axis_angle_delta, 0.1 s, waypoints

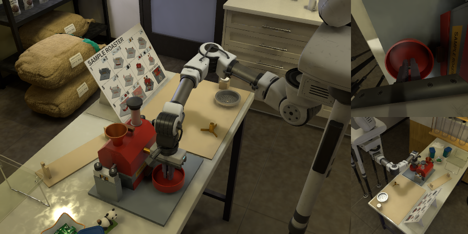R 544 318 48, -1 0 -100, 99 13 -1, 7. Base. Camera 73 991 947, 43 -66 -62, -84 -55 0

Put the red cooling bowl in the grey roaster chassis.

position: 0.0 0.0 -0.5; gripper: 0.0
base: 0.0 0.0 0.0
